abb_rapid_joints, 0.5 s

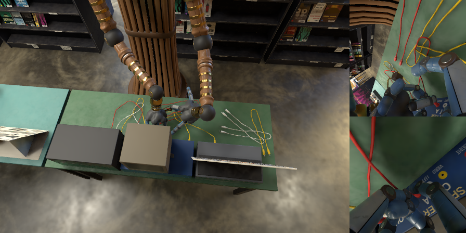R joints -34 19 -11 66 -23 -62 53, 681 151 836, 55 -1 -83, 83 -1 55, 0, tips 0 16 152, 10 7 178, 0 -24 111, -11 7 177. L joints 50 24 -48 74 51 -115 -96, 549 280 916, -36 -53 -77, 4 81 -58, 25, tips 0 23 163, 146 0 157, 0 -22 162, -140 0 163. Torso joints 589. Base. Camera 1104 346 2061, -41 -7 -91, -11 99 -3
T_ROB_R: MoveAbsJ [-34.0,19.0,-11.3,65.7,-22.7,-61.8,52.8], vmax, fine, tool0;
T_ROB_R: g_MoveTo 0.0;
T_ROB_R: Set_thumb [0.0,16.4,152.2];
T_ROB_R: Set_index [10.1,6.9,177.8];
T_ROB_R: Set_middle [-0.1,-24.1,111.3];
T_ROB_R: Set_ring [-10.6,7.3,177.4];
T_ROB_L: MoveAbsJ [50.3,24.0,-47.8,74.3,50.7,-114.5,-96.1], vmax, fine, tool0;
T_ROB_L: g_MoveTo 25.2;
T_ROB_L: Set_thumb [0.0,22.6,162.7];
T_ROB_L: Set_index [146.0,-0.3,157.3];
T_ROB_L: Set_middle [0.2,-22.2,162.4];
T_ROB_L: Set_ring [-140.0,0.3,162.7];
Set_torso [588.5];
Set_base [0.0,0.0,0.0];

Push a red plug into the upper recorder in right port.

T_ROB_R: MoveAbsJ [-34.0,18.9,-11.3,65.9,-22.7,-61.9,52.8], vmax, fine, tool0;
T_ROB_R: Set_thumb [0.0,19.3,149.4];
T_ROB_R: Set_index [18.1,2.3,178.5];
T_ROB_R: Set_middle [-0.1,-25.7,113.1];
T_ROB_R: Set_ring [-18.7,2.6,178.6];
T_ROB_L: MoveAbsJ [50.2,24.1,-47.8,74.1,50.7,-114.5,-96.1], vmax, fine, tool0;
T_ROB_L: g_MoveTo 25.5;
T_ROB_L: Set_thumb [0.0,22.7,162.8];
T_ROB_L: Set_index [146.1,-0.3,157.3];
T_ROB_L: Set_middle [0.2,-22.4,162.5];
T_ROB_L: Set_ring [-145.6,0.3,157.1];
Set_base [-0.4,0.0,0.0];
